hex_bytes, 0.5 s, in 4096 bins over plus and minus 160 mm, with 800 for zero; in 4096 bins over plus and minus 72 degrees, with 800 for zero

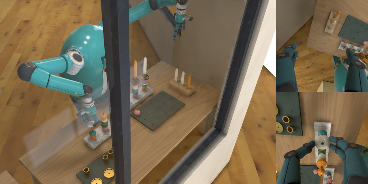R -252 1262 1150, 0 100 0, -79 0 61, 34, tips 0 -26 146, 12 25 147, -12 25 147. L 277 1037 1753, 0 100 0, -44 0 -90, 126, tips 0 75 145, 12 -74 147, -12 -74 147. Base. Camera 1432, 1 67 75, 100 -1 0

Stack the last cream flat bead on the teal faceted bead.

7FC7FE8A3800800800D96800800800800800800800800800800800800800800800000800800800800800800800800800800800800
